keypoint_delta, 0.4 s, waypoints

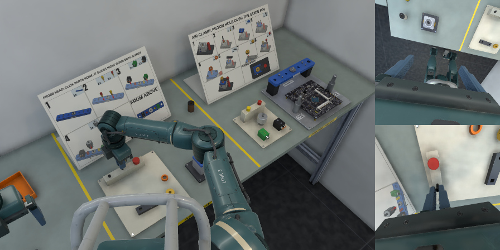R -227 938 637, -1 100 0, 64 0 -77, 9. L -359 658 271, 0 100 0, 82 0 57, 110. Base. Camera 1860, 0 76 65, 100 0 0

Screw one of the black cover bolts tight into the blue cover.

R511469502505501492497501508 L500500500
